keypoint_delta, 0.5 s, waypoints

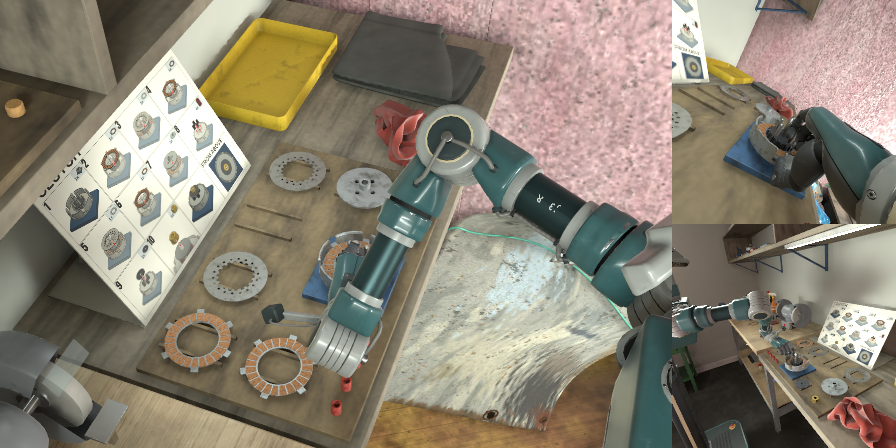R 18 1020 824, 2 82 57, 26 -55 79, 20, tips 17 23 106, 17 71 108, 6 44 74, -10 42 64, -22 41 58. Base. Camera 1084, 0 73 68, 100 0 0

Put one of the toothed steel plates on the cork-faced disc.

R501432537496524419499544438t500500500i500499500m500500500r500498502l501499501 B500500500
